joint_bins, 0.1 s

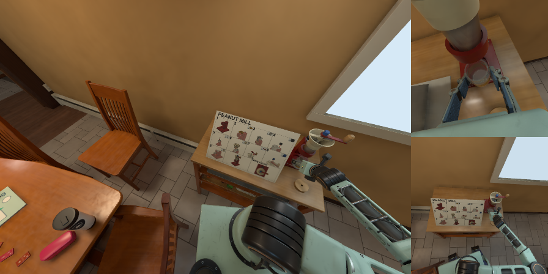R joints 116 91 65 123 -137 37 48, 405 -368 51, 63 -20 -75, -30 -95 0, 55. Torso joints 414. Base. Head 5 52. Camera -5 142 764, 61 5 -79, 9 -100 0

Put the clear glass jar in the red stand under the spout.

127 128 129 127 129 128 128 91 128 128 128 128 128 128
